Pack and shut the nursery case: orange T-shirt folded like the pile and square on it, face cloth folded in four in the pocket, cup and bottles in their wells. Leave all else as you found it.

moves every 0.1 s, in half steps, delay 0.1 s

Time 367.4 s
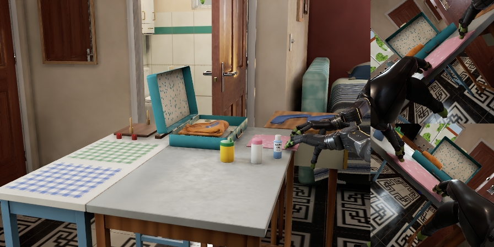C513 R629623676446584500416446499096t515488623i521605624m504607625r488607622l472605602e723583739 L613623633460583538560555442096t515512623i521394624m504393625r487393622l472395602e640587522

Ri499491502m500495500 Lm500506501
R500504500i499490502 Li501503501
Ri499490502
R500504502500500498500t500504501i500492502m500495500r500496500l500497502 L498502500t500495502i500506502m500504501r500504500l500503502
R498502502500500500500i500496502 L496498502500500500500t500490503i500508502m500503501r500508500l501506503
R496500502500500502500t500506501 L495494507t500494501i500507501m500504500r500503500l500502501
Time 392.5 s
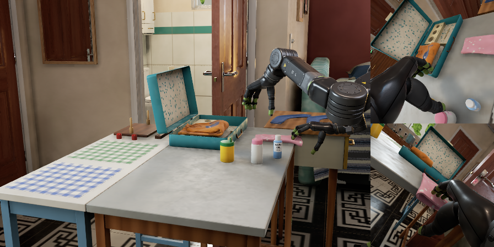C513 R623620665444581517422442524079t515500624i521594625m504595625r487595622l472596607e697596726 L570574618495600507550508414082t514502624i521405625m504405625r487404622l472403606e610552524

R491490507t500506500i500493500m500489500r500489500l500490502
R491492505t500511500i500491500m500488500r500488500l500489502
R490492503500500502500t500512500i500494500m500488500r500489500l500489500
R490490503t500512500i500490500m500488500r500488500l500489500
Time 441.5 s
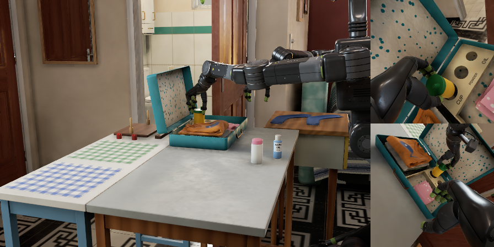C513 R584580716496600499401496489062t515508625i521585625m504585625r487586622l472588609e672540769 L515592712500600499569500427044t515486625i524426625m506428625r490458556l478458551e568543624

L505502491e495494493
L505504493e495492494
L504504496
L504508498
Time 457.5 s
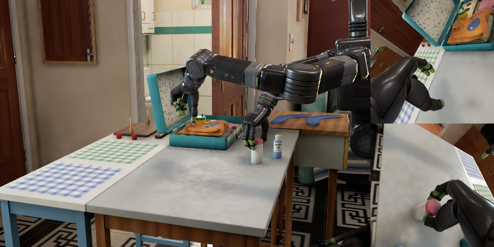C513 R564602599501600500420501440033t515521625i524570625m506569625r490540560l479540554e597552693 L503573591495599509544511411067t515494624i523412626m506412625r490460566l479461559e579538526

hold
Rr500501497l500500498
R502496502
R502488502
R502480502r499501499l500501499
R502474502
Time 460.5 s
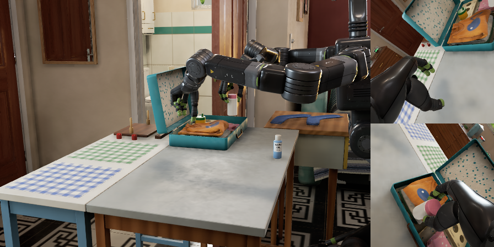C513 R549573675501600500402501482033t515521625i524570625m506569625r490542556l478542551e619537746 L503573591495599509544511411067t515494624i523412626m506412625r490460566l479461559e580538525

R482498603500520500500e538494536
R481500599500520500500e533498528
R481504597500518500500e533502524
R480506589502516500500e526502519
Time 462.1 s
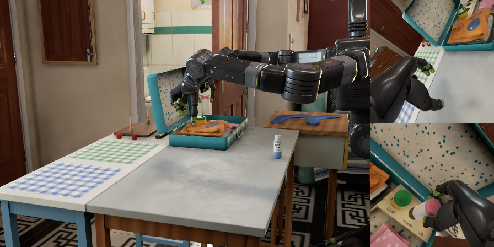C513 R524582727502600500402502518033t515521625i524570625m506569625r490542556l478542551e623540749 L503573591495599509544511411067t515494624i523412626m506412625r490460566l479461559e580538525

R494522505
R496524504500502500500e496506496
R500522504e498504498
R500520502
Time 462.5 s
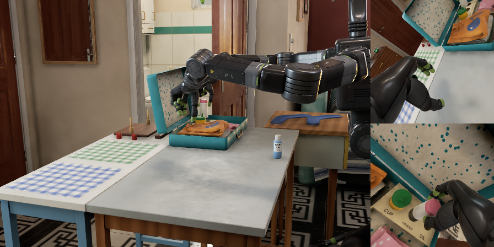C513 R523588728502600500402502520033t515521625i524570625m506569625r490542556l478542551e622542748 L503573591495599509544511411067t515494624i523412626m506412625r490460566l479461559e580538525

R500518502
R502512502t502516497r500501499
hold
hold
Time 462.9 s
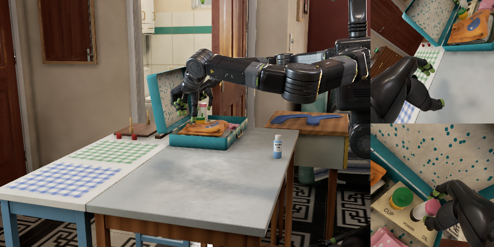C513 R522591728501600500402501520033t515521625i524570625m506569625r490542556l478542551e622543748 L503573591495599509544511411067t515494624i523412626m506412625r490460566l479461559e580538525

R502498502
hold
hold
R506500499
R508502499
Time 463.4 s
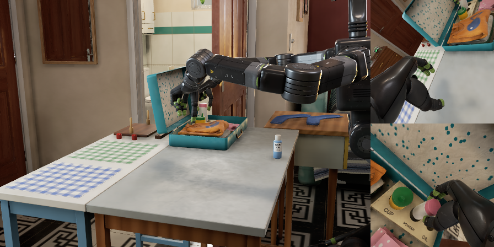C513 R522592728501600500402501520033t516521625i524570625m506569625r490543556l478542551e622543748 L503573591495599509544511411067t515494624i523412626m506412625r490460566l479461559e580538525

R508504499
R506504499
R504506500
R502508502
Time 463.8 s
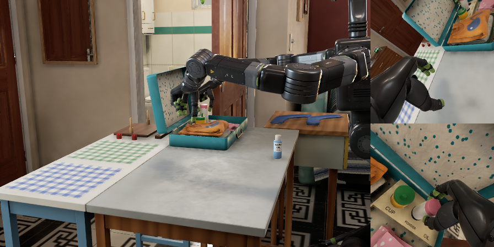C513 R523593728501600500402501520033t516521625i524570625m506569625r490543556l478542551e623544748 L503573591495599509544511411067t515494624i523412626m506412625r490460566l479461559e580538525

R500510502
R502510500
R502508500
R504508500
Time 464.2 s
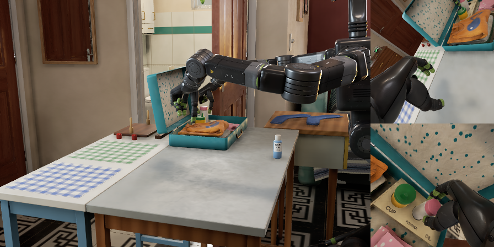C513 R523596728501600500402501520033t516521625i524570625m506569625r490543556l478542551e623545748 L503573591495599509544511411067t515494624i523412626m506412625r490460566l479461559e580538525

R504510500
R504510500
R502508502
R500508502
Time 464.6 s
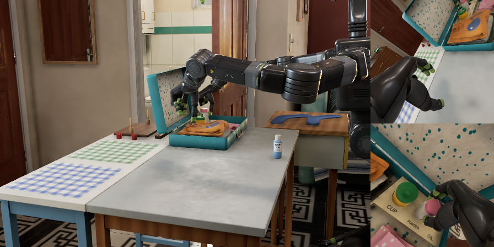C513 R523598728501600500402501520033t516521625i524570625m506569625r490543556l478542551e623547748 L503573591495599509544511411067t515494624i523412626m506412625r490460566l479461559e580538525

R502508502
R502508502
R504506502
R502506502
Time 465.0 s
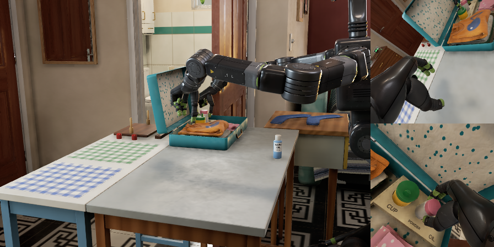C513 R523600728501600500402502520033t516521625i524570625m506569625r490543556l478542551e623547748 L503573591495599509544511411067t515494624i523412626m506412625r490460566l479461559e580538525

R502506500
R502506500
R502498502t500515496
hold
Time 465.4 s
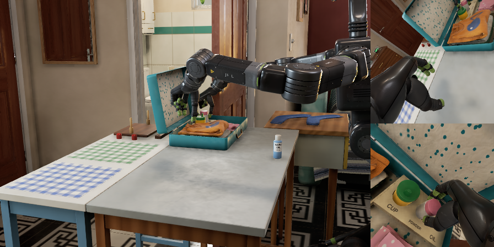C513 R523600728501600500402501520033t515521625i524570625m506568625r490543556l478542551e623548747 L503573591495599509544511411067t515494624i523412626m506412625r490460566l479461559e580538525

hold
hold
hold
hold
Rt501514497i499493498m500494498
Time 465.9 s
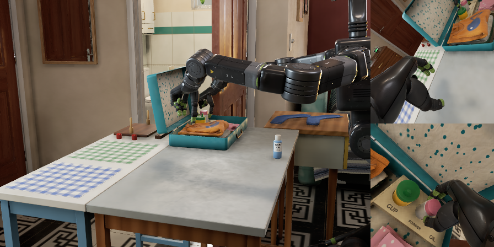C513 R523600728501600500402501520033t515521624i524570625m506568625r490543556l478542551e623548747 L503573591495599509544511411067t515494624i523412626m506412625r490460566l479461559e580538525

Rt500506499i500497499m500497499
Rt500499500i500501500m500501500
Rt500499500
Rt500499500i500502500m500502500
Rt500499500
hold
Rt500494500i500507500m500508500r500499502l500499501
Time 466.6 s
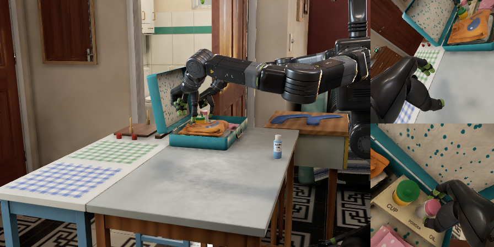C513 R523600728501600500402501520038t515518624i524572625m506571625r490543556l478542551e623548747 L503573591495599509544511411067t515494624i523412626m506412625r490460566l479461559e580538525

R504498500m500508500r500498506l501497503
Rt500496500r500499504l500499504
Rt501500500r500499503l500499503
Rt500501500r500499505l500501504
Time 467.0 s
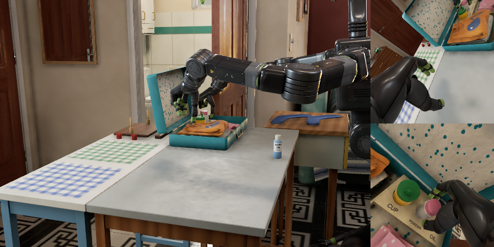C513 R523600728501600500402501520050t515514624i524579625m506579626r490541560l478540554e623548747 L503573591495599509544511411067t515494624i523412626m506412625r490460566l479461559e580538525

Rm500501500r500499505l501499505
R502496502t500497500i500504500m500504500l501499504
R502494502t500499500i500501500m500501500r500500502
R502490502t500497500i500503500m500503500
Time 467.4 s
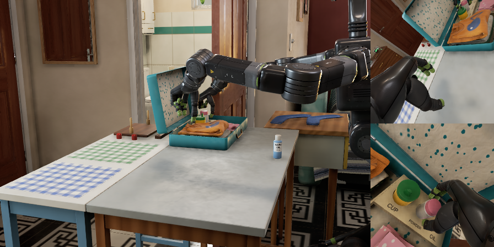C513 R523600728502600500402502520053t515513624i524581625m506581626r490540565l479539559e623548747 L503573591495599509544511411067t515494624i523412626m506412625r490460566l479461559e580538525

R502484502
R502476500
R504466500
R504458498
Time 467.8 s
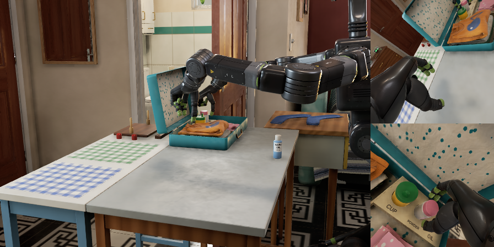C513 R523596728501600500402501520056t515511624i524582625m506583626r490540566l479539559e623546748 L503573591495599509544511411067t515494624i523412626m506412625r490460566l479461559e580538525

R504454498
R504466498
hold
R502494502
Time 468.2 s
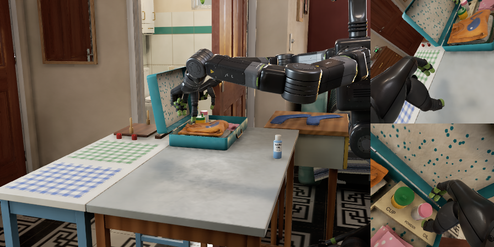C513 R524590727501600500402501520056t515511624i524582625m506583626r490540566l479539559e623544748 L503573591495599509544511411067t515494624i523412626m506412625r490460566l479461559e580538525

hold
hold
R508490497500498500500
R513480492500494500500
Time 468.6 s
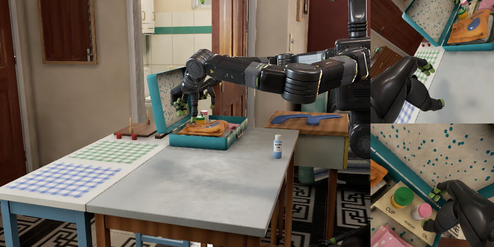C513 R524589727502600500402502519056t515511624i524582625m506583626r490540566l479539559e623543749 L503573591495599509544511411067t515494624i523412626m506412625r490460566l479461559e580538525

R519470486498492500500
R520468480498492500500
R521470471500490502500
R524476467500488502500
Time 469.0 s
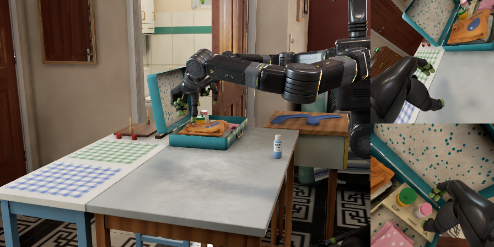C513 R527584724501600499401501515056t515511624i524582625m506583626r490540566l479539559e624542750 L503573591495599509544511411067t515494624i523412626m506412625r490460566l479461559e580538525

R529482458500486500500e509490507
R533484452500484500500e507490507
R538488441500480500500e507494505
R541492435498478498500e505500506
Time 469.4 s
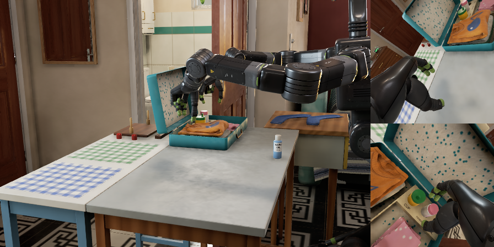C513 R533581713501600500400501502056t515511624i524582625m506583626r490540566l479539559e627540752 L503573591495599509544511411067t515494624i523412626m506412625r490460566l479461559e580538525

R544490425498476500500
R547494420500474500500
R548492414500470500500
R550492410500470498500
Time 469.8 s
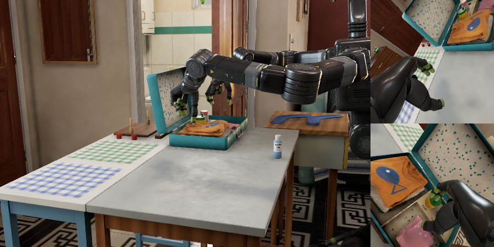C513 R542580697500600500401500484056t515511624i524582625m506583626r490540566l479539559e627540752 L503573591495599509544511411067t515494624i523412626m506412625r490460566l479461559e580538525

R552492406500468498500
R551490402500468500500
R551492402498468500500e476496481
R553494399498468500500e473496475
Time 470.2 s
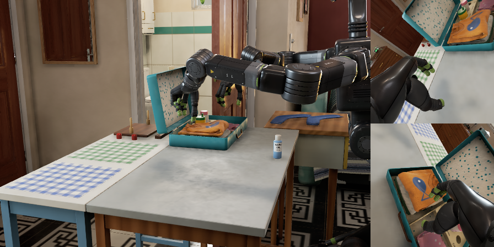C513 R552578677501600500407501463056t515511624i524582625m506583626r490540566l479539559e623541749 L503573591495599509544511411067t515494624i523412626m506412625r490460566l479461559e579538525

R550496406500470500500
R548498406500470500500
R544502406500470498500
R539500403498468498500
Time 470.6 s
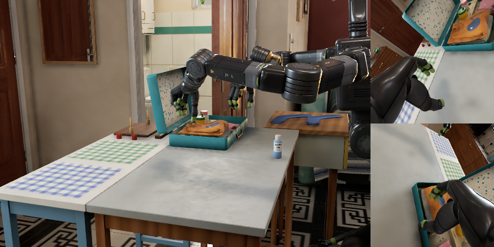C513 R562578658501600501417501444056t515511624i524582625m506583626r490540566l479539559e616541742 L503573591495599509544511411067t515494624i523412626m506412625r490460566l479461559e580538525

R539500403498468500500
R541502405500470500500
R542504411500472500500e462500446
R539506417500472500500e466500448
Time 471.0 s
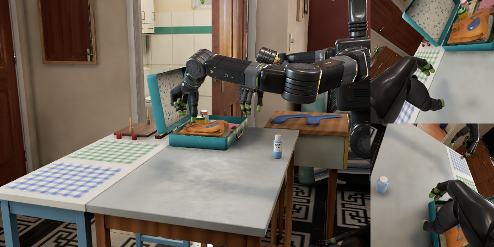C513 R568579641501600501429501429056t515511624i524582625m506583626r490540566l479539559e610542734 L503573591495599509544511411067t515494624i523412626m506412625r490460566l479461559e580538525

R538506425498474500500e470504451
R538506431498476500500
R537508439498480500500
R534510446500484500500
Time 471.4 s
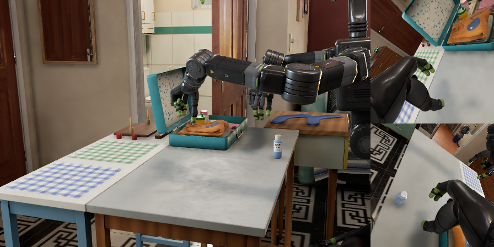C513 R577581624501600501444501417056t515511624i524582625m506583626r490540566l479539559e603543722 L503573591495599509544511411067t515494624i523412626m506412625r490460566l479461559e579538525

R531514454500486500500
R528516463500488502500
R525518471498490502500
R526518477498492500500
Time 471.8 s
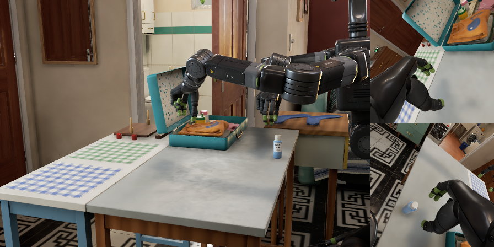C513 R581584617500600501451501413056t515511624i524582625m506583626r490540566l479539559e601544717 L503573591495599509544511411067t515494624i523412626m506412625r490460566l479461559e579538525

R522520481500494500500
R518518484500494500500
R509510491
R504502498
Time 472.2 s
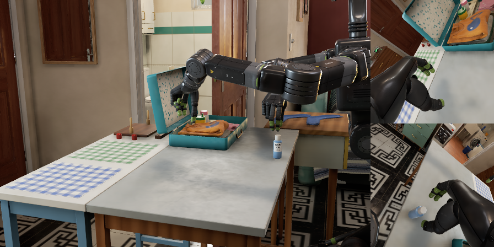C513 R585588613500600501455501411056t515511624i524582625m506583626r490540566l479539559e600547713 L503573591495599509544511411067t515494624i523412626m506412625r490460566l479461559e579538525

hold
hold
R502504502
R502510500
R502516500
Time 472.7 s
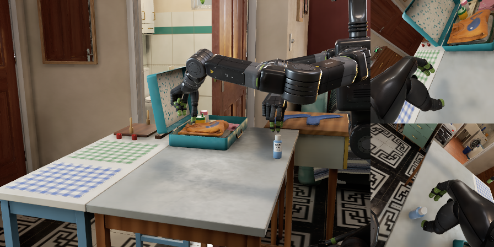C513 R585589612500600501455501411056t515511624i524582625m506583626r490540566l479539559e600548713 L503573591495599509544511411067t515494624i523412626m506412625r490460566l479461559e579538525

R504518498t500501500i500499500m500499500
R504520500
R506520499t500502500
R506520499t500501500m500499500
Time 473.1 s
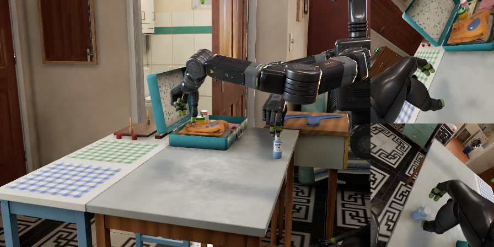C513 R585594612500600501455501411055t515512624i524581625m506582626r490540566l479539559e600551713 L503573591495599509544511411067t515494624i523412626m506412625r490460566l479461559e579538525

R504520500
R500520502
R500520504t500501500
R500520502i500499500
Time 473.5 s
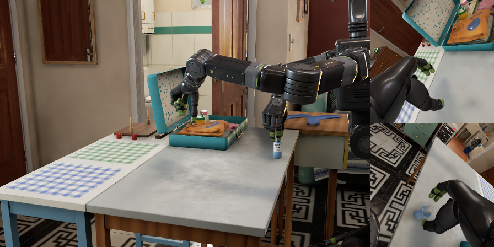C513 R585598612500600501455501411054t515513624i524581625m506581626r490540566l479539559e601554713 L503573591495599509544511411067t515494624i523412626m506412625r490460566l479461559e579538525

R502518502
R502516502
R502512502
hold
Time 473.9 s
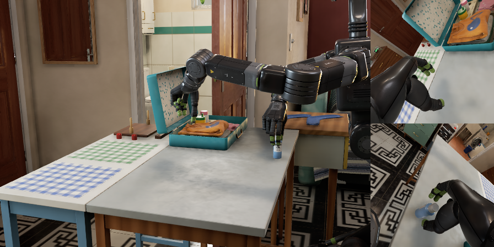C513 R585602612500600501455501411053t515513624i524581625m506581626r490540566l479539559e602556713 L503573591495599509544511411067t515494624i523412626m506412625r490460566l479461559e579538525

hold
hold
Rt500505500i500494500m500494500
Rt500511500i500489500m500488500
Rt500511500i500488500m500488500
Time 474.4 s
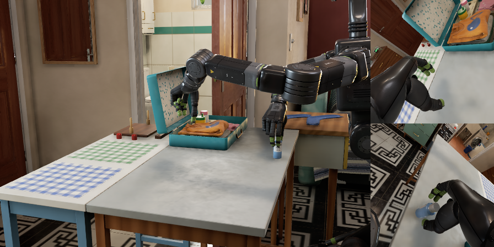C513 R585602612500600501455501411043t515517624i524575625m506576626r490540566l479539559e602556713 L503573591495599509544511411067t515494624i523412626m506412625r490460566l479461559e579538525

Rt500511500i500488500m500487500
Rt500510500i500488500m500488500
Rt500510500i500495500m500494500
Rt500501500i499499500m500498499
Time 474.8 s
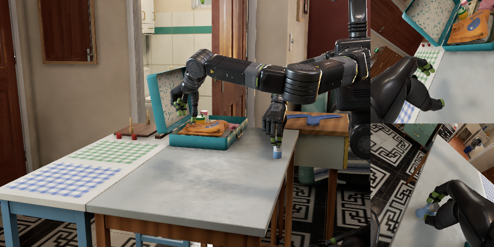C513 R585602612500600501455501411024t515525625i525564626m506565627r490540566l479539559e602556713 L503573591495599509544511411067t515494624i523412626m506412625r490460566l479461559e579538525

R502500502t501506498i499498499m500496498
Rt501510496i499495498m500493496r500500497l500500498
Rt501514496i499494498m500492497l501500497
Rm500493497r500500497
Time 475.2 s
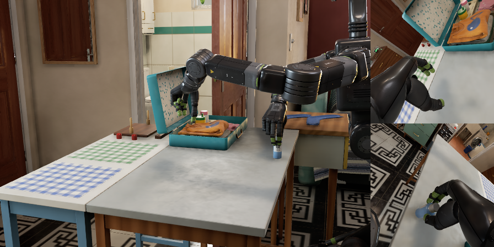C513 R585602612500600501455501411024t515526624i524564625m506564626r490540564l479539558e602556713 L503573591495599509544511411067t515494624i523412626m506412625r490460566l479461559e579538525

Rt501514497i499494499m500492498r500500497l501501497
Rr500500497
Rl500500498
Ri499494498r500500497l500500498
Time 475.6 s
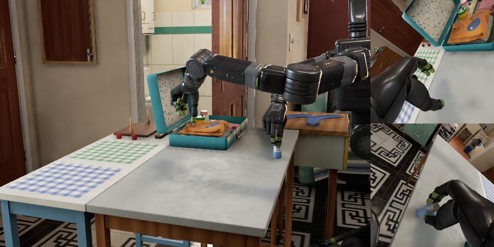C513 R585602612500600501455501411023t515526624i524563626m507564626r491540560l479540554e602556713 L503573591495599509544511411067t515494624i523412626m506412625r490460566l479461559e579538525

hold
Rr500501497l500501498
R502496500
R504480500e494480497
R504460500r499501499l500501499e492470497
R502448504500500500500
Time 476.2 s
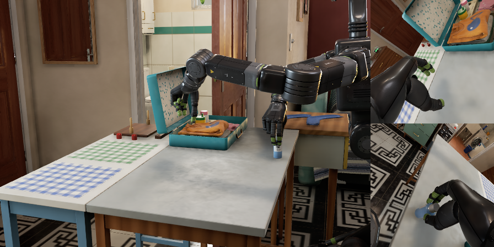C513 R585600612500600501455501411023t515526624i524563625m507564626r491541557l479541552e601553713 L503573591495599509544511411067t515494624i523412626m506412625r490460566l479461559e579538525

R501448506
R499450508502502500500m499492497r500502499
R497452508500504500500
R494454517500508500500
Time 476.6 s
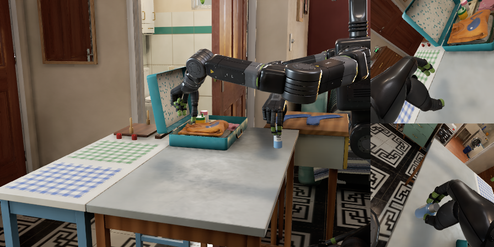C513 R585590613501600501454501411023t515526624i524563625m506564626r490542556l478541551e600548713 L503573591495599509544511411067t515494624i523412626m506412625r490460566l479461559e579538525

R489454527500512500500
R485454542500518500500
R482454554500522500500
R481458567500526500500
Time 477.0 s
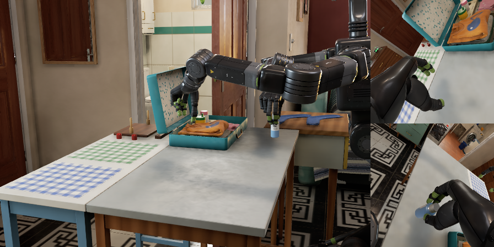C513 R582581619501600501446501416023t515526624i524563625m506564626r490543556l478541551e602543719 L503573591495599509544511411067t515494624i523412626m506412625r490460566l479461559e579538525

R482464571500528500500
R482472573500528500500
R480478571502526500500
R478486569502526500500t500514497e525484543
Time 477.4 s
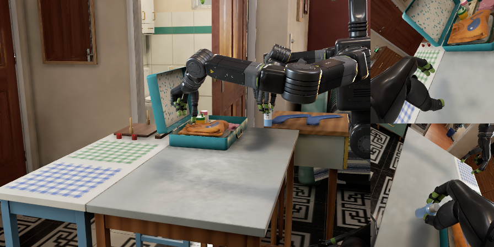C513 R579575631501600500432501426023t515526624i524563625m506564626r490543556l478541551e605540727 L503573591495599509544511411067t515494624i523412626m506412625r490460566l479461559e579538525

R476492569502524500500e527488543
R478496573500524500500e531494545
R479496577500524500500
R479494579500526500500
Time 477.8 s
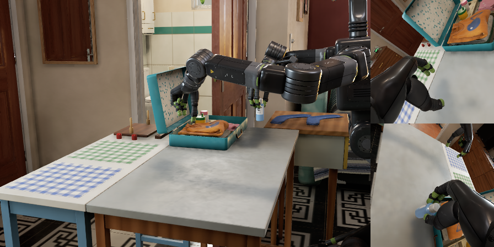C513 R573574645501600501421502439023t515526625i524563625m506564626r490543556l478541551e611538737 L503573591495599509544511411067t515494624i523412626m506412625r490460566l479461559e580538525

R477494579500526500500
R475492581502526500500
R473492584502524500500
R473492584500524502500
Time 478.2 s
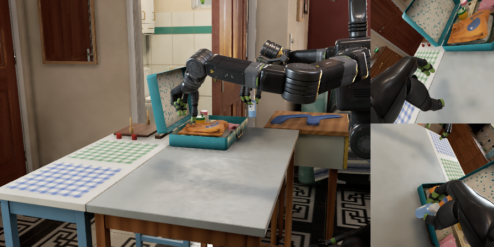C513 R567573663502600501410502456023t515526625i524563625m506564626r490543556l478541551e620538747 L503573591495599509544511411067t515494624i523412626m506412625r490460566l479461559e580538525

R472494586500524502500
R471494584500524500500
R469494582500524500500
R469498582500522500500e529494523
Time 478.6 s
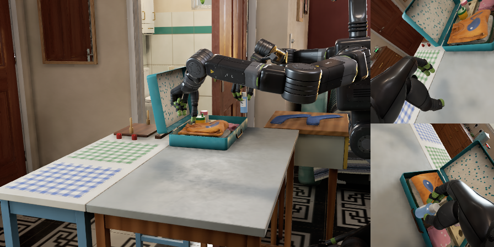C513 R561572680502600500404502472023t515526625i524563625m506564626r490543556l478541551e628538753 L503573591495599509544511411067t515494624i523412626m506412625r490460566l479461559e580538525

R471500584502522500500e529494521
R471500584502522500500e528496519
R473496584500522502500e526498515
R473500582500522502500e522500514
